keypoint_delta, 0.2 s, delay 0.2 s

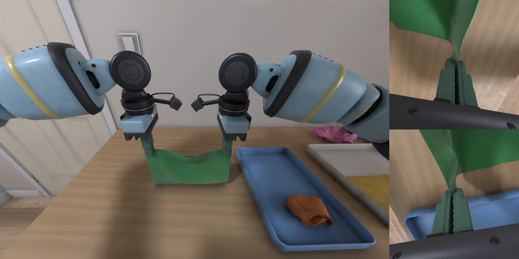R 89 249 284, 0 100 -2, -1 2 100, 2. L -128 246 281, 0 100 -2, 1 -2 -100, 2. Base. Head 0 32. Camera 1178, 0 53 85, 100 0 0

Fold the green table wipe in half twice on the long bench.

R501455472500499497500500488 L499456472501499498501500489 B500500500
